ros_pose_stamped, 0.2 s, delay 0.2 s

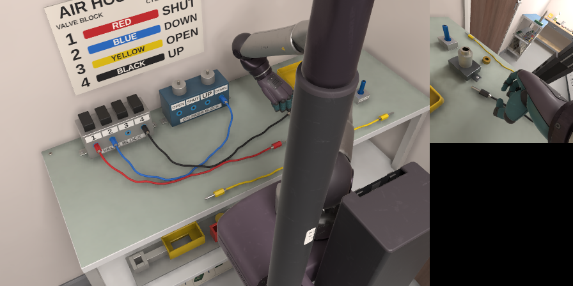R 508 -267 54, 6 -23 -97, -97 -26 0, 10, tips 18 29 106, 18 65 108, 7 43 74, -10 40 66, -21 39 59. Base. Camera -266 365 964, 60 -30 -74, -47 -88 -3
pose: {position: {x: 0.5084, y: -0.2670, z: 0.0537}, orientation: {x: 0.788, y: -0.604, z: 0.094, w: 0.073}}
gripper: {position: 0.0099}
thumb: {thumb_x: 0.0175, thumb_y: 0.0292, thumb_z: 0.1063}
index: {index_x: 0.0175, index_y: 0.0650, index_z: 0.1080}
middle: {middle_x: 0.0066, middle_y: 0.0432, middle_z: 0.0739}
ring: {ring_x: -0.0096, ring_y: 0.0405, ring_z: 0.0660}
little: {little_x: -0.0214, little_y: 0.0389, little_z: 0.0595}
base: {forward: 0.0000, left: 0.0000, turn_left: 0.000}

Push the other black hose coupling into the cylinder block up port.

pose: {position: {x: 0.5056, y: -0.2717, z: 0.0531}, orientation: {x: 0.778, y: -0.616, z: 0.094, w: 0.077}}
gripper: {position: 0.0103}
thumb: {thumb_x: 0.0174, thumb_y: 0.0287, thumb_z: 0.1068}
index: {index_x: 0.0175, index_y: 0.0648, index_z: 0.1080}
middle: {middle_x: 0.0066, middle_y: 0.0430, middle_z: 0.0737}
ring: {ring_x: -0.0096, ring_y: 0.0405, ring_z: 0.0662}
little: {little_x: -0.0210, little_y: 0.0390, little_z: 0.0593}
base: {forward: 0.0001, left: 0.0000, turn_left: 0.000}
